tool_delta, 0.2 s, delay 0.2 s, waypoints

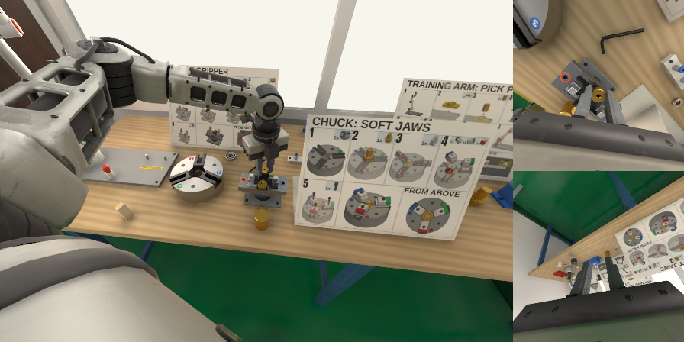R 475 167 -67, 27 82 50, -88 0 48, 26. L 23 402 398, 0 100 0, 90 0 43, 24. Base. Head 29 46. Camera 497, 0 72 70, 100 0 0

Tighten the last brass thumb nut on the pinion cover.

R500500500 L500500498500500500477 B500500500 E499500
